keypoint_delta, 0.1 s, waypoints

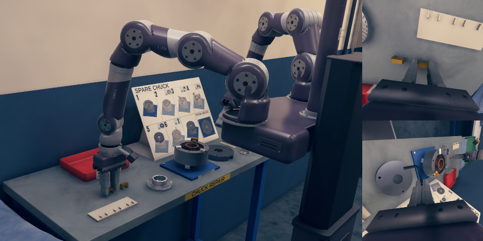R 193 472 1481, -47 71 -52, -48 -71 -53, 5. L -186 595 1103, 0 100 0, -66 0 -75, 27. Base. Camera 616, 2 30 95, 100 -7 0

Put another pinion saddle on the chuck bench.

R500500499498497499502503504 L500500500492500490510500512
